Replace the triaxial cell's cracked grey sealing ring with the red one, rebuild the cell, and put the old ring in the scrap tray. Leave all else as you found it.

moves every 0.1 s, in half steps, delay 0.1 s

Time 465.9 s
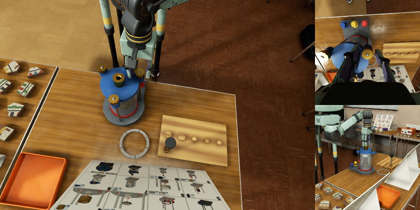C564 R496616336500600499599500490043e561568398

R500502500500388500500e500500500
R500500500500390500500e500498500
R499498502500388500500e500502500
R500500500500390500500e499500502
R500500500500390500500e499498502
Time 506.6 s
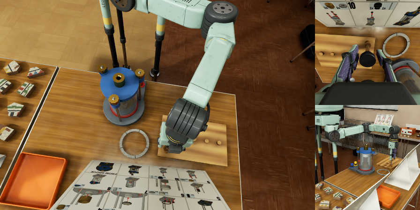C564 R522646285500600500400500508047e556593368

hold
hold
hold
R500500500500500500494
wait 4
R500490500
R500480500
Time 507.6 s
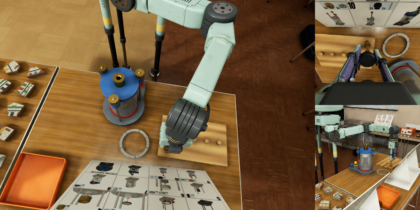C564 R522646285500600500400500508033e556593368

R500470500
R499468502
R499466502
R500464500
R500462500
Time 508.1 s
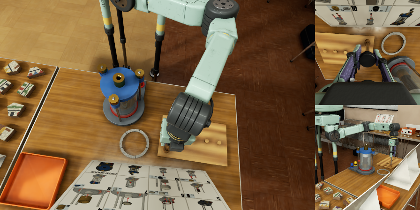C564 R522639285500600500400500508033e555589368

R500458500
R499448502
R500434500
R500424503
R500418503
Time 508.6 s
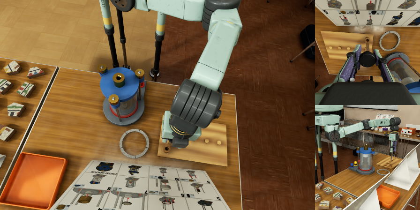C564 R522626285500600500400500508033e553583368

R500414503
R499416502
R490426510
R478432518
R463442534
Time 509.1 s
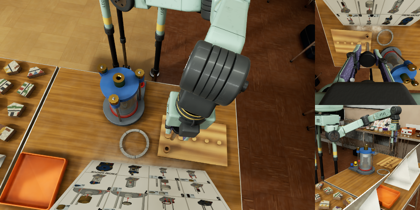C564 R522605286500600500400500508033e549573367

R454450545
R450454550
R449452554
R448454556
R451460555
